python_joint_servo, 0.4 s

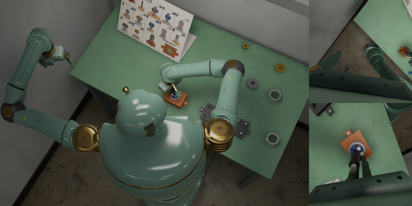R joints 79 21 -107 102 97 -85 70, 377 -58 946, 0 0 -100, -65 76 0, 10. L joints 106 74 -82 103 153 -141 85, 394 419 1250, 0 0 -100, 0 -100 0, 110. Torso joints 448. Base. Camera -265 -117 2548, 34 8 -94, 0 -100 -9
right.servo_j([1.384, 0.368, -1.862, 1.785, 1.693, -1.492, 1.228])
right.gripper.move(0.010)
left.servo_j([1.858, 1.293, -1.437, 1.803, 2.675, -2.454, 1.492])
left.gripper.move(0.110)
torso.move(0.448)
base.move(0.000, 0.000, 0.000)

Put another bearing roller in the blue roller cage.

right.servo_j([1.382, 0.370, -1.867, 1.789, 1.688, -1.491, 1.238])
right.gripper.move(0.000)
left.servo_j([1.860, 1.293, -1.438, 1.805, 2.676, -2.455, 1.494])
